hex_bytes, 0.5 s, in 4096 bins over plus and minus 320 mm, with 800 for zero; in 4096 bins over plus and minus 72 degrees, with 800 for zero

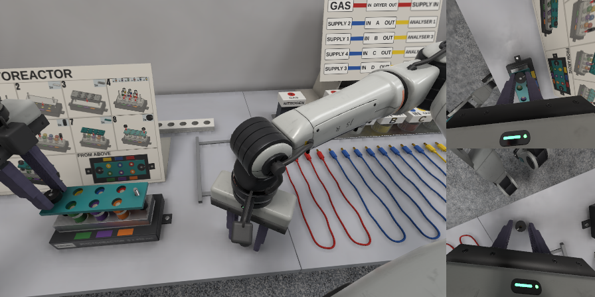R 47 433 193, 0 100 0, -91 0 42, 44. L -323 326 226, -1 100 0, 8 0 100, 27. Base. Head -25 43. Camera 449, 0 68 74, 100 0 0

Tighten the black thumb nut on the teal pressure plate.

800800800800800800A868018028017FC7FBE6CE0F800800800800800
